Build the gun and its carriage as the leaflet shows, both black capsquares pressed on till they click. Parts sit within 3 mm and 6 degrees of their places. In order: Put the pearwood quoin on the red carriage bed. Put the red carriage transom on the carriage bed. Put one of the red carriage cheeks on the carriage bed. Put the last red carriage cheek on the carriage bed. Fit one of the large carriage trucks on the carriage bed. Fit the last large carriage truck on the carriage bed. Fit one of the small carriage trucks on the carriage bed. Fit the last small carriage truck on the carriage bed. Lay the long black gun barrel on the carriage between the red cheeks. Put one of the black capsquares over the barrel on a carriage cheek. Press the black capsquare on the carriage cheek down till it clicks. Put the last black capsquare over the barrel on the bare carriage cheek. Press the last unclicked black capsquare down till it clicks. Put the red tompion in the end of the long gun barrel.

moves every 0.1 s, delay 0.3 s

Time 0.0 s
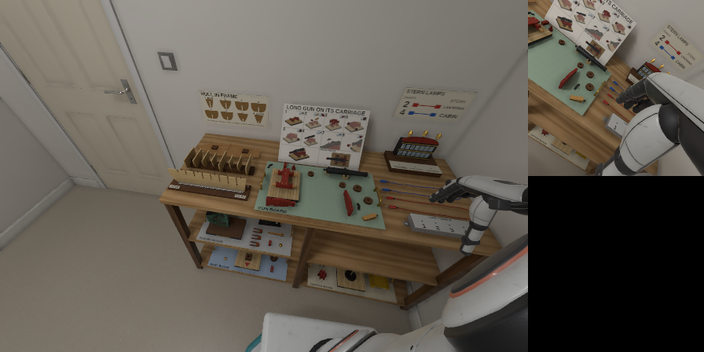C545 R625624329500600499513501599136t521485675i530648677m506649678r482650673l460647646e538532249

hold
B502503500
B508511500
B516522500
B524532500
B530539500
B534544500
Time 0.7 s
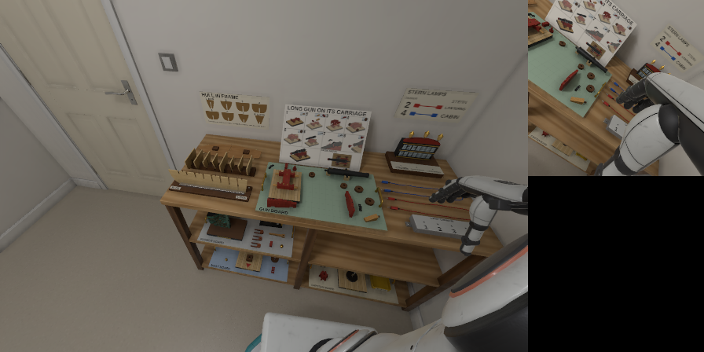C544 R625624329499600500513501599136t521485675i530648677m506649678r482650673l460647646e538532249

R500500500 B537549500
B537549500
B536548500
B533544500
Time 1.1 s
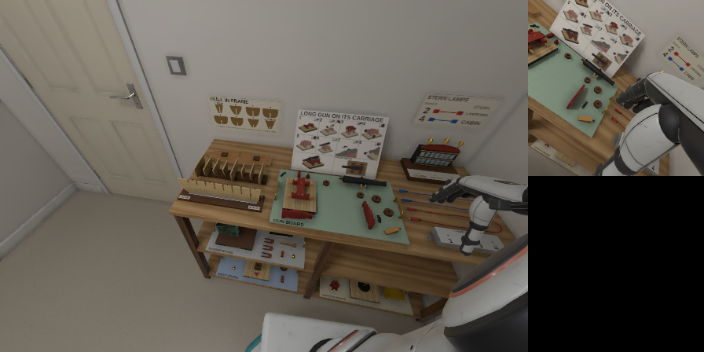C545 R625624329499600499513501599136t521485675i530648677m506649678r482650673l460647646e540532247

B528538500
B522529500
B514518500
B506508500
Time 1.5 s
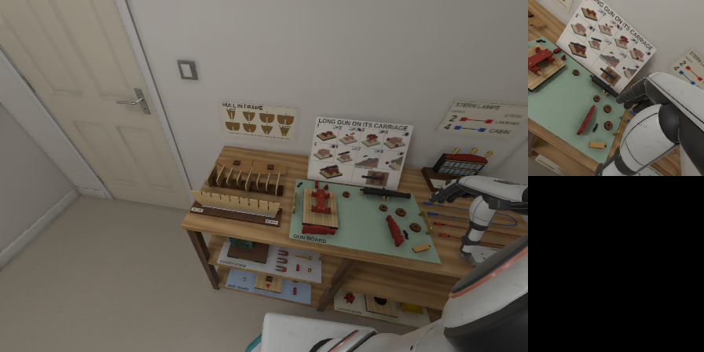C545 R625624329500600499513501599136t521485675i530648677m506649678r482650673l460647646e540532247

hold
hold
hold
hold
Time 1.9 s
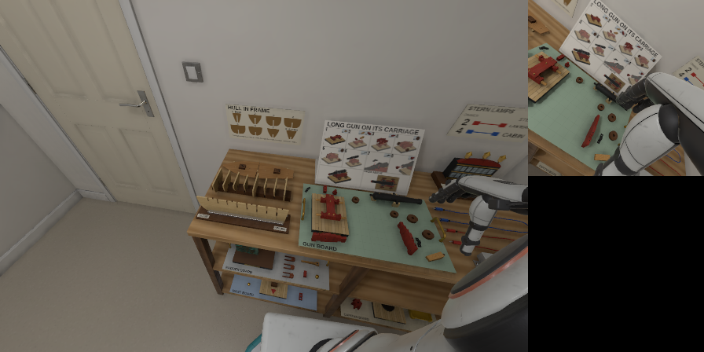C545 R625624329500600499513501599136t521485675i530648677m506649678r482650673l460647646e538532249

hold
Ri499500500m500493500r500499500
Ri496500500m500459494r500474501l501492504
Ri494500500m501425465r501432485l504456508
Ri493500499m503431440r503415443l509417484
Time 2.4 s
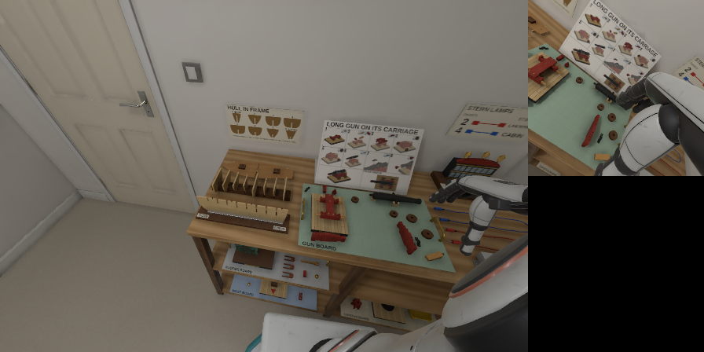C545 R625624329500600499513501599136t521485675i530648677m506649678r482650673l460647646e538532249

Rm504464441r503445429l509424442
Rm502490467r502482446l505464438
Rm500498488r501499479l500496462
Rr500500493l501501490
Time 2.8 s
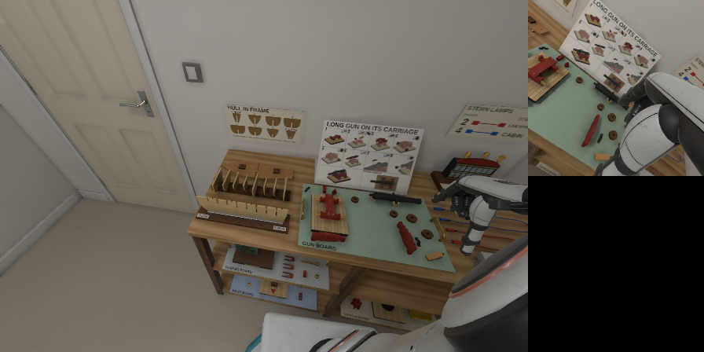C545 R625624329500600499513501599100t521484675i522645677m508566627r484562631l467572641e538532249

R500501500t500502500i500499500l501500495
R505509500500499500500t500507501i500494500
R512519501500497500500t500512501i500492500
R519531502500494500500t500515501i500492499
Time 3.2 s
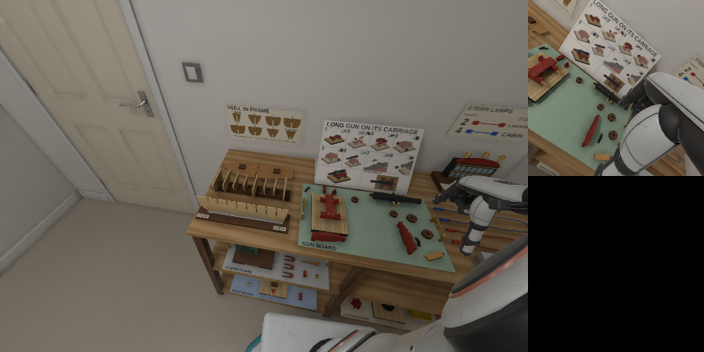C544 R625624329500600499513501599096t521484675i521643678m509562606r486557595l470555588e538532249

R524539503500492500500t500513500i500491499
R527545503500491500500t500512500i500489500
R528546503501490499500t500512500i500488500
R528547503501489499500t500512500i500488500
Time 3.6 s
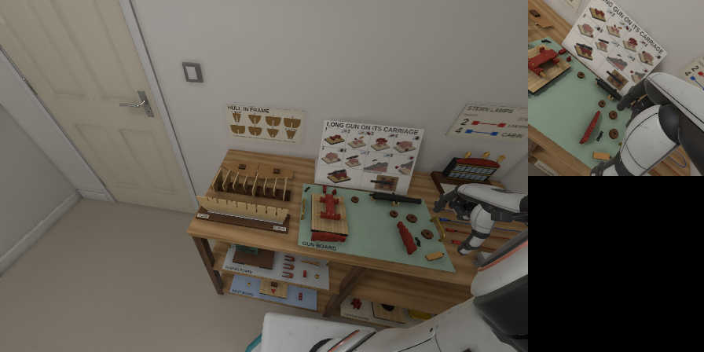C544 R631634330499600499506501600075t522500677i521631678m509562606r486557594l470555585e546532253

R528546503501490499500t500511500i500489500
R527545503501491499500t500510500i500488500
R524542502501492499500t500510500i500488500
R516534502500495499500t500509500i500488500
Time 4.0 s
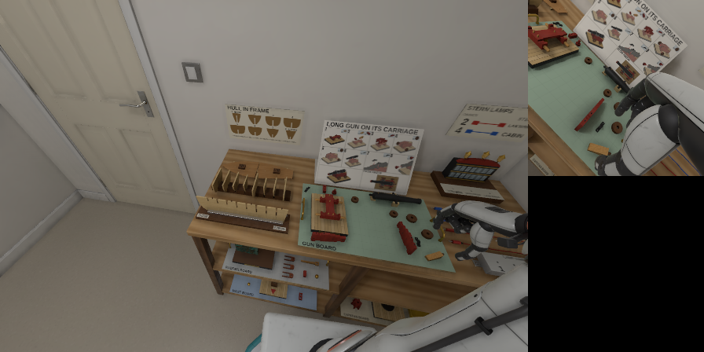C545 R643654331499600499490501600052t522516677i522616678m509562606r486557594l470555585e567537262

R508526501500497499500t500509500i500488500
R503513500t500510500i500495500
Rt500510500i500495500
Rt500502499i500494499m500500499r500500499l500501499
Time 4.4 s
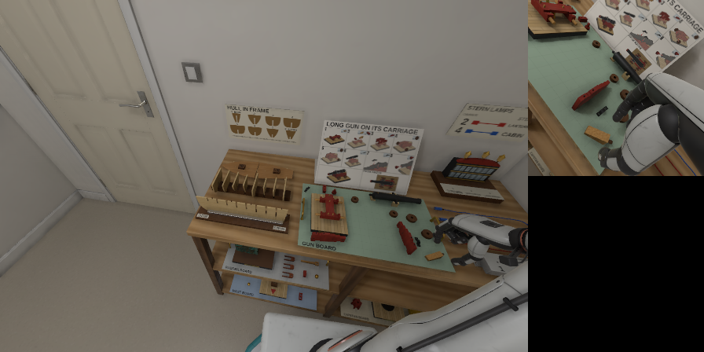C545 R652672332498600499480501598032t522528677i522600678m509562606r486557594l470555585e585547269

Rt499500500i499498500
R499500500t499500500i500499500
Rt500508499i500494498m500500498r500501498l501500499
R497503500t500503500i499500500m500500501r500501500l501500501
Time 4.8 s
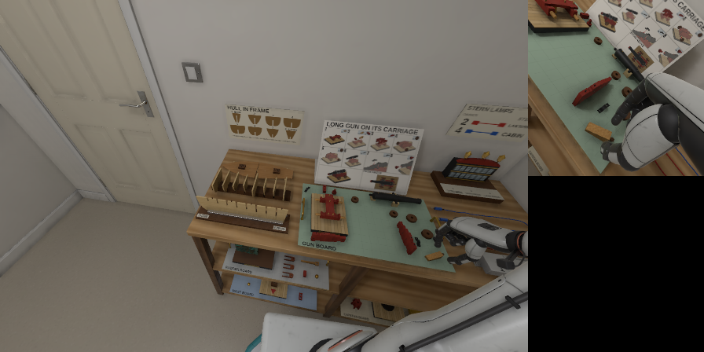C545 R653674332499600500479500598019t522536676i522593678m509562605r486557594l469556584e588548270

R493511501t501503499i500497499m500500501l501500500
R491518502500501499500t500499501i500503501r500500501l500500501
R494519502t500499501
R497514501
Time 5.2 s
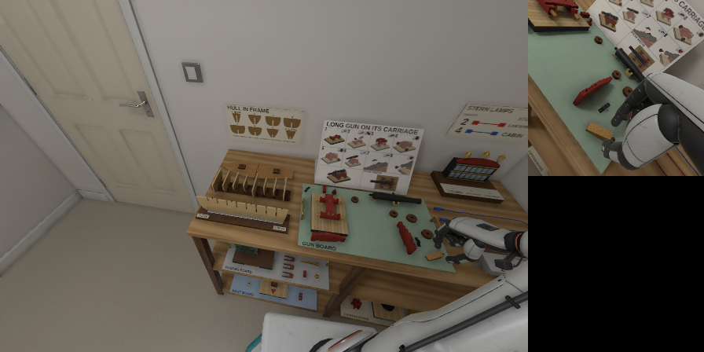C545 R652675332499600500479500598015t521540676i522592678m509561605r486557593l470556584e588548270

R499506500501500500500i499501500
hold
R499503499
hold
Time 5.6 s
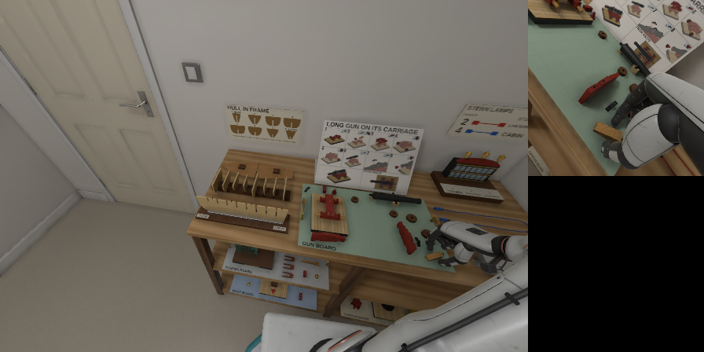C544 R651682333500600500480500598016t521539677i522593678m509562605r486557594l470556585e589550271

hold
R498501498
R498500498t500506500i500496500
hold
R499500499t500506500i500495500
Rt500506500i500495500
Rt500506500i500495500
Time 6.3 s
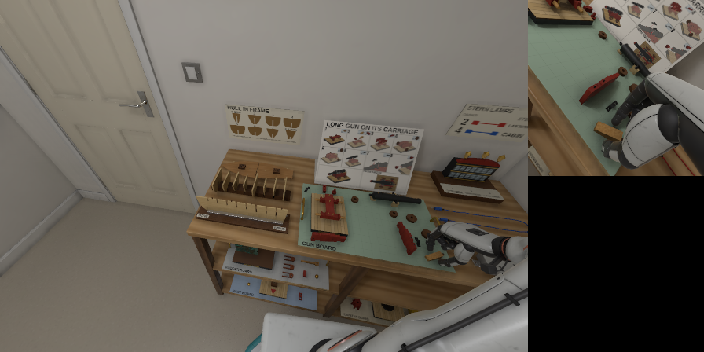C545 R650682333500600500480500598015t521541677i521593678m509562605r486557594l470556585e589550271

Rt500507499i501494500
R499500500t500507499i501495500
R499498500t500504499i500497499
R498496500t501510497i501491497m500500498r500500498l501500498
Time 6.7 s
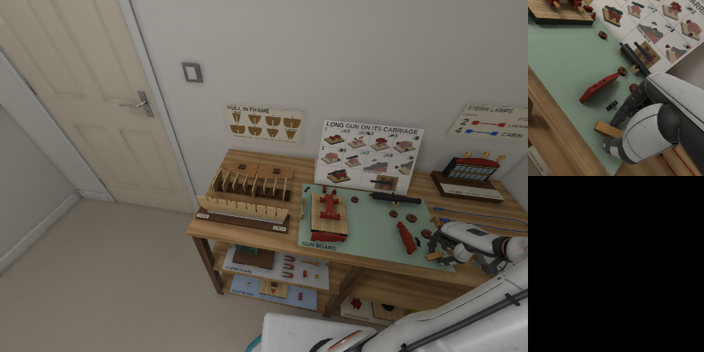C544 R650682332500600500480500598006t521546677i522586678m509562605r486557594l470556585e589550271

R499493500t502516495i503485495m500500495r500500496l501500496
R499490499t502518494i503483494r500500496
R499487499t502518494i503482493m500500495r500500496l501501496
R499487500i502482494m500500496r500500496l501501496
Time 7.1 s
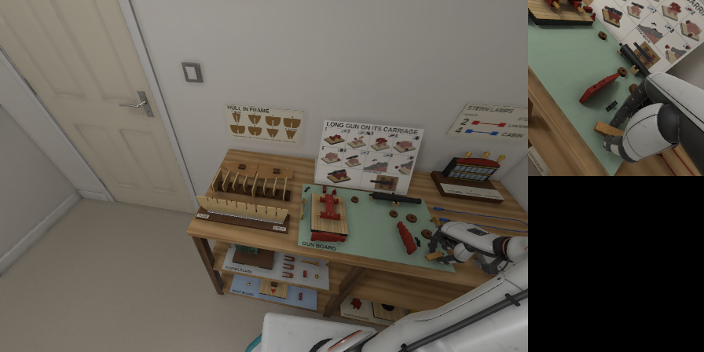C545 R650681333500600500480500598002t521549677i522584678m509562605r486557593l470556584e589549271

R499488500m500500496r500501496
R499490500m500500496r500501496l500501497
Rm500500496r500501496l500501497
Rm500500496r500501496l500501497
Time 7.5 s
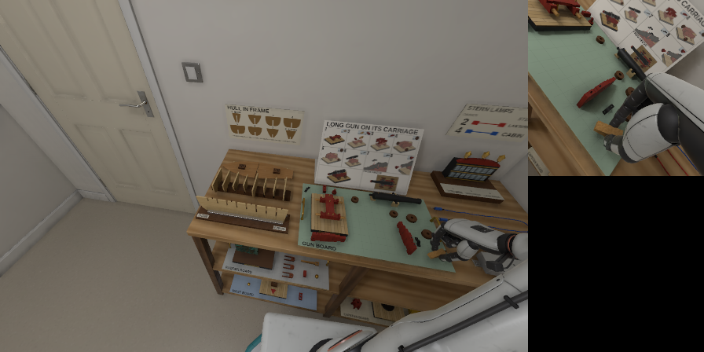C545 R650676333500600500480500598001t521550677i523583678m509562598r486557587l470557579e587548270

Rm500500496r500501497l500501497
R499499499
Rm500501497r499502498
hold
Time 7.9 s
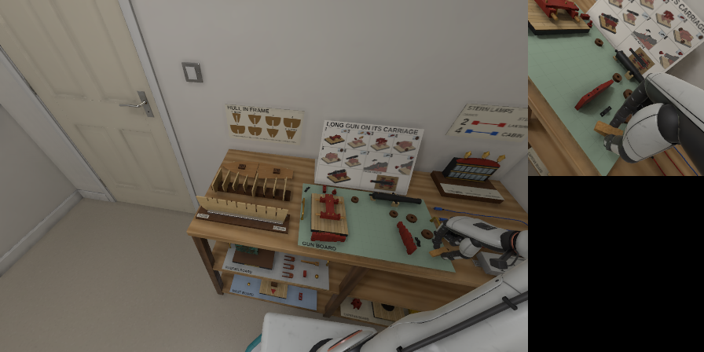C545 R650674333500600500480500598001t521550677i522584678m509562593r486558582l470558575e586547269

R499498499
hold
hold
hold
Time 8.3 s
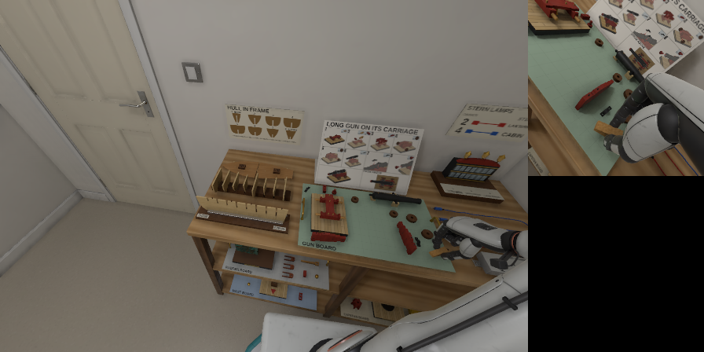C545 R650674332500600500480500598002t521550677i522584678m509563589r486560580l469559573e585547269

R495487502500498500500
R490474506500495500500
R481463513500491500500
R472462519500487500500
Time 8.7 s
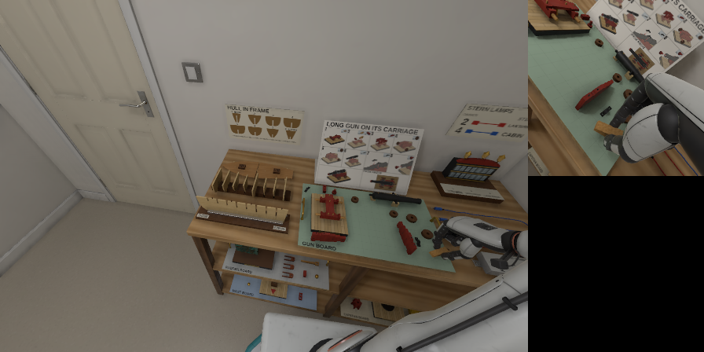C545 R650673332500600500480500598002t521550677i522584678m509564589r486560580l469559573e585547269

R462473527500484500500
R454488532499482501500
R449497535499481501500
R450499535500480501500
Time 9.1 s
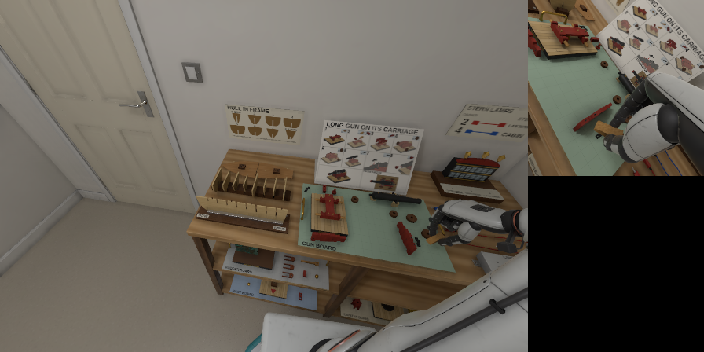C545 R641658339501600501465500594002t521550677i522584678m509564589r486560580l469559573e578542269

R450499535500479501500
R450499535500478501500
R449500535501478502500
R449500536501479502500
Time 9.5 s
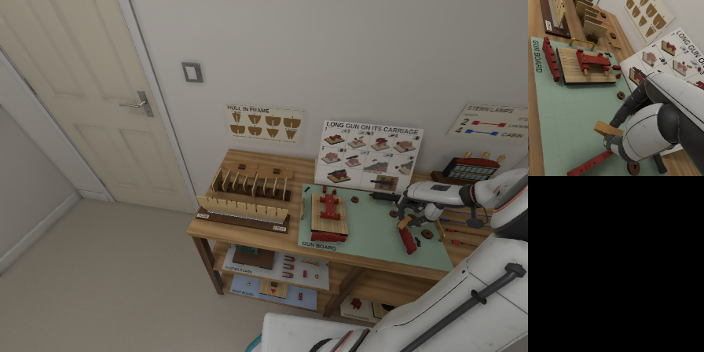C545 R620657354501600499439501579002t521550677i522584678m509564589r486560580l469559573e573542275

R450500535500479501500
R449499535500479501500
R450499535501481501500
R451500534501482501500
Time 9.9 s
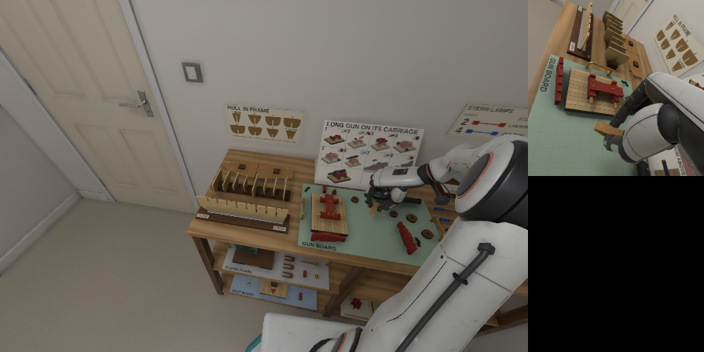C545 R598657370501600499417501555002t521550677i522584678m509564589r486560580l469559573e570544284

R452502532501484501500
R457507529500487501500
R471515519501491501500
R487521508501494501500
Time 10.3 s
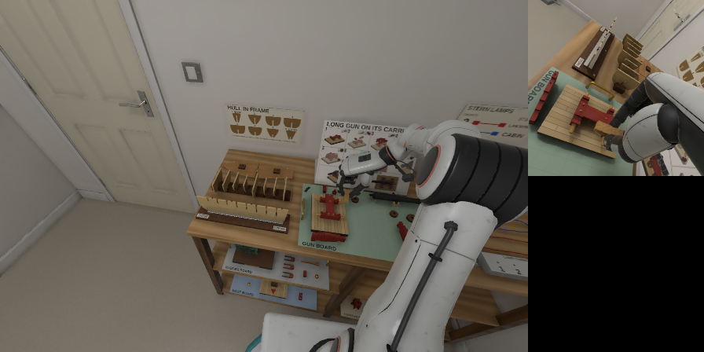C545 R577657385501600499404501529002t521550677i522584678m509564589r486560580l469559573e566549296

R498514502
R500504500
hold
hold
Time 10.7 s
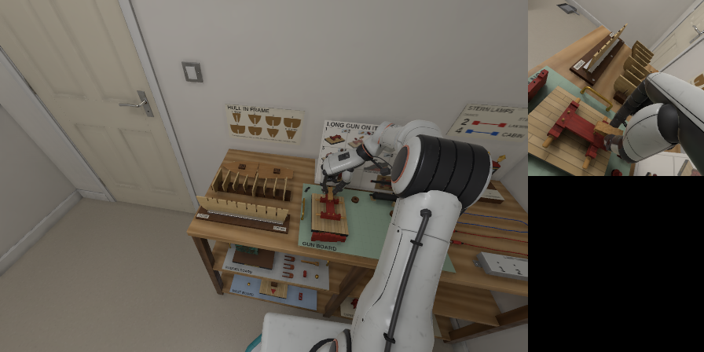C545 R567664392501600498401501516002t521550676i522584678m509564589r486560580l469559573e563555306

hold
hold
R501500499
hold
hold
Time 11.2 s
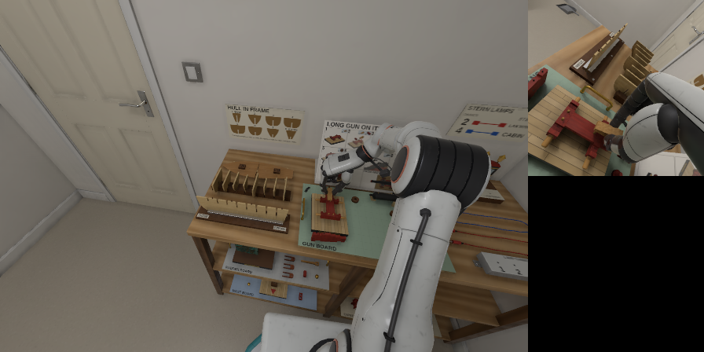C545 R567664392500600499401500517002t521550676i522584678m509564589r486560580l469559573e564556306

hold
R503502499
R504505499
R503506499500501500500
R501505499
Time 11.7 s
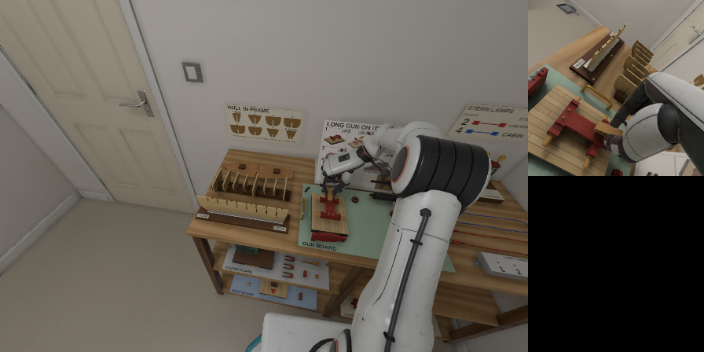C545 R567665392500600499401500517002t521550676i522584678m509564589r486560580l469559573e564556306

R500505499
R500505499
hold
hold
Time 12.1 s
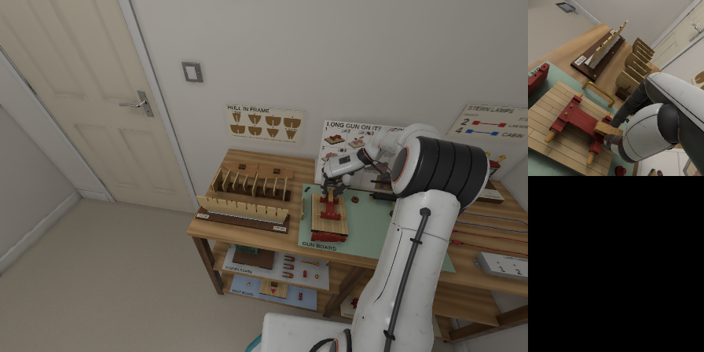C545 R568668392500600499402500517002t521550676i522584678m509564589r486560580l469559573e565557307

Rt501513496i502486495r500501499
Rt501504499i501495499
Rt500499500i500501500r500499500
Rt500499500r500499500
Rt500499500i500502500
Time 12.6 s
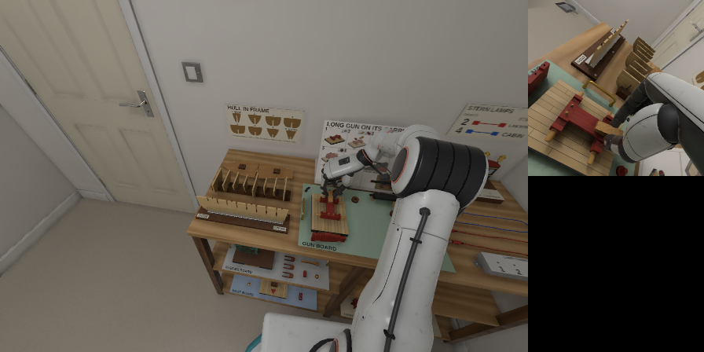C545 R568669392500600499402500517002t521550677i522584678m509564589r486560580l469559573e565557307

Rt500498500i499502500
Rt500494500i499505500m500499502r500500502l500499502
Rt500493500i499506500m500500503r500497504l501497504
Rm500499510r500498508l501498507
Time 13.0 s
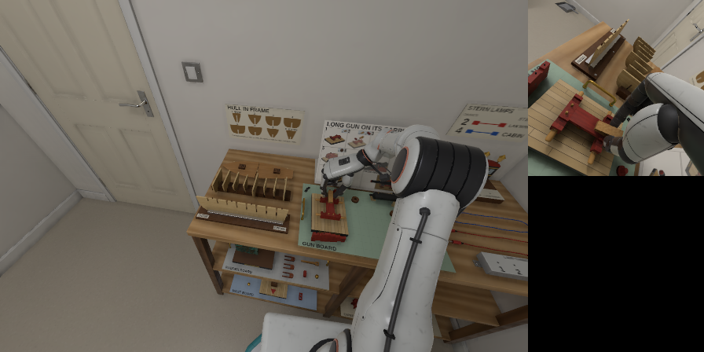C545 R568669392500600499402500517006t521548677i522586678m509564589r486559580l469559573e565557307

Rm500499507l500499505
Rm500497507r500500504l500499503
Rm499498505r500500503l500500502
R500498499t500501500i500497499m499501507r500500506l501499505
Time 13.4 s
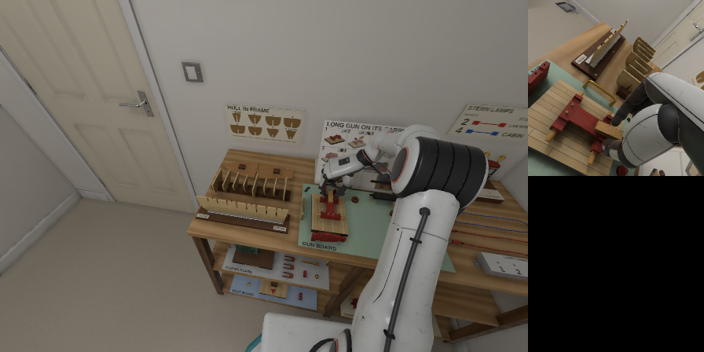C545 R568669392500600499402500517014t521542677i521593679m509562596r486557587l470556579e565557307

R500488499501500499500t501505499i501493498m500502503r500500503l501500503
R500476500502501498500t501509498i501490498m500502498r500501498l501501498
R499463503497506496500t501512497i501488497m500500495r500500496l501501496
R498458506490512493500t499498501i499503501m500500503r500500502l500500502
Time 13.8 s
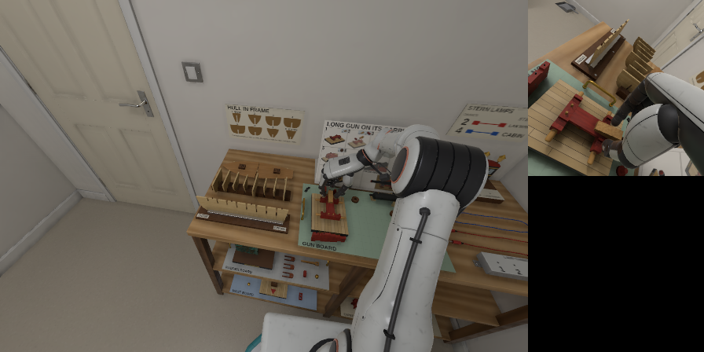C545 R568668392500600499402500517013t521542677i522591678m509561604r486557593l470555584e565557307

R497456509487517491500t499493502m500500503r500500503l500500503
R497457509486520490500m500500503r500500503l500500503
R498458509486523489500m500500501
R499462509487525489500l500499501
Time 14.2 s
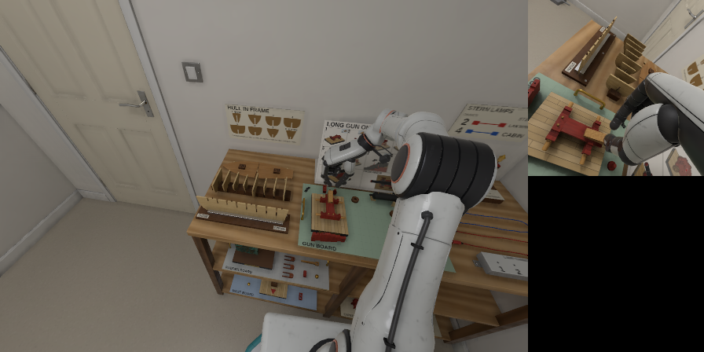C545 R568652394508599491405510529004t522548676i522585677m509561603r486557592l470556583e561553304

R499466508489526489500i500501500
R500468508491527489500
R500470507493528489500
R501473508495528489500
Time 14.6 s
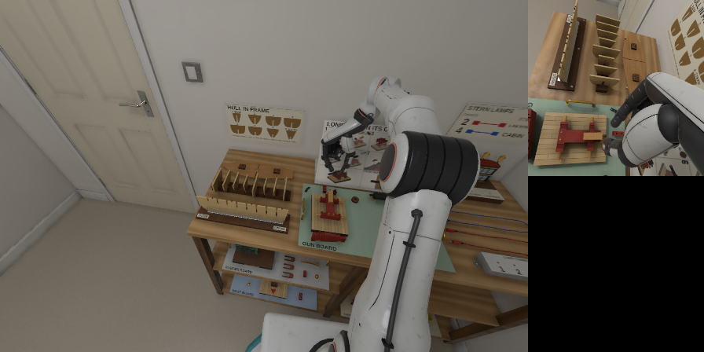C545 R568635397516593466424533556010t521543677i522589678m509561605r486557593l470555585e557553305

R502479514496528490500
R503488520497528490500
R503500523497529491500
R502510521496530491500
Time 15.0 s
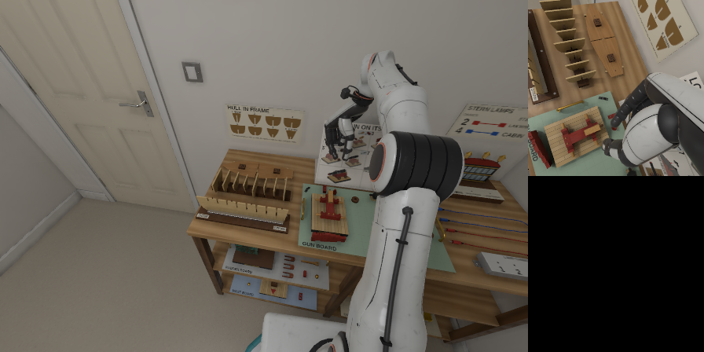C545 R569622401512586450461550577011t521543677i522589678m509562605r486557593l469555585e554554307

R503519514495529491500
R502524508495529491500
R503525504495528490500
R502526503495529489500
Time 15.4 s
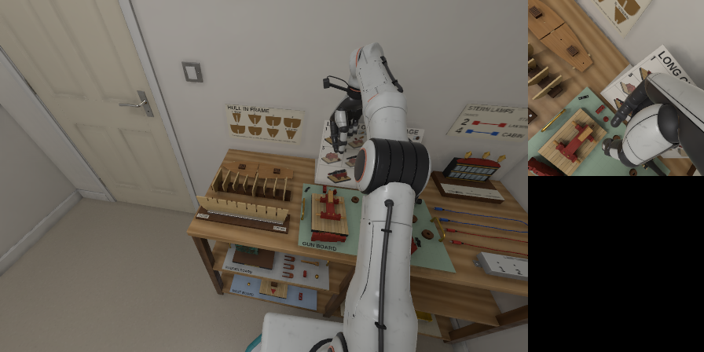C545 R569623410499582443506557582011t521543677i522589678m509562605r486557593l469555585e554563316

R501527502496528489500
R501527502497528488500
R502526501498527487500
R501527501498527485500
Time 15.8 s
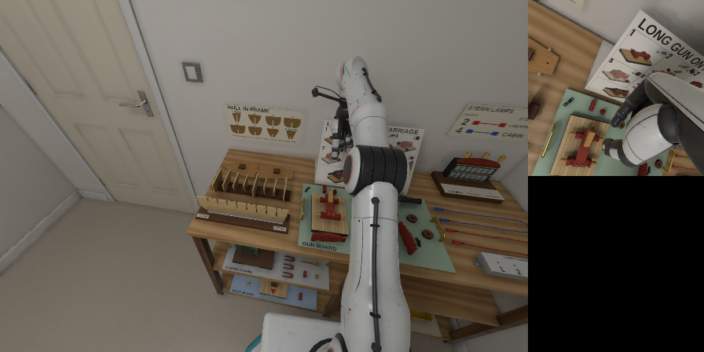C545 R569634412484579441549558565011t521543677i522589678m509562605r486557593l469555585e552571323

R500528501499527484500
R500529502501525484500
R499531501502524483500
R499534501503524481500
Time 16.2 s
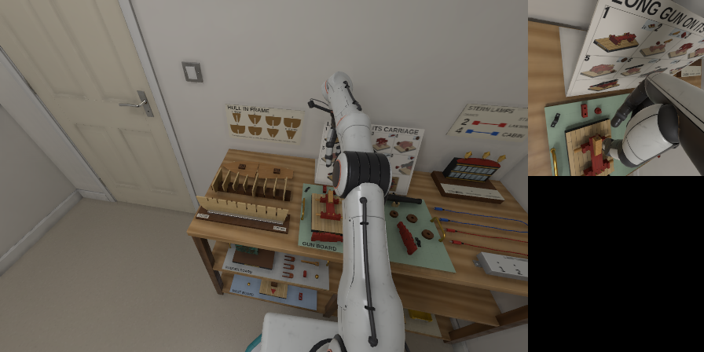C545 R570646413476582448582546534011t521543677i522589678m509562605r486557593l469555585e549578327

R498535501504523480500
R498535501504520481500
R497532500503514486500
R498526498501509491500
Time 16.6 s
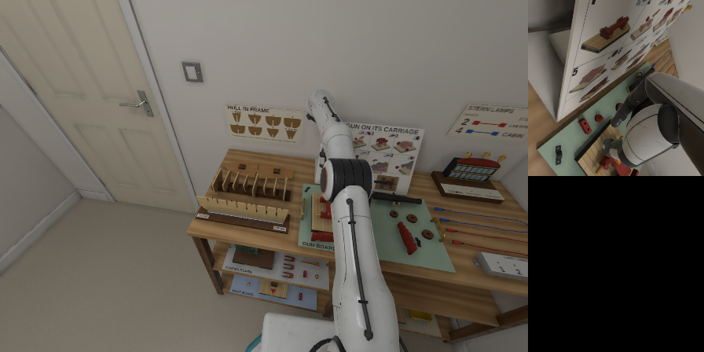C545 R570660415482590460598520501011t521543677i522589678m509562605r486557593l469555585e545586332

R500513497500504495500
hold
hold
hold
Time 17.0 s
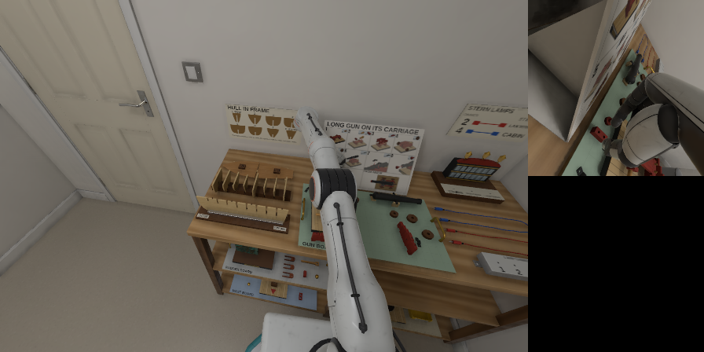C545 R569672416493594466598501482011t521543677i522589678m509562605r486557593l469555585e540597335

R501510499500501501500
R502519498500502500500
R502522497
R501516497
R501508498
